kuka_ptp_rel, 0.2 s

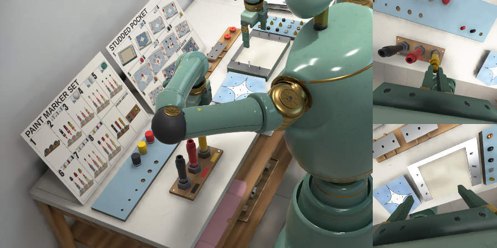R joints 103 54 -90 115 126 -110 96, 466 -242 143, 0 0 -100, 0 -100 0, 110. L joints 133 60 -117 135 130 -96 109, 375 242 174, 0 1 -100, 17 -99 -1, 11. Torso joints 249. Base. Camera -441 1212 1379, 48 -54 -69, -81 -58 -11

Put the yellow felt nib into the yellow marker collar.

L: PTP_REL {A1 -0.32, A2 0.14, A3 -0.11, A4 0.15, A5 -0.52, A6 0.20, A7 -0.01}
L: GRIP(0.0)
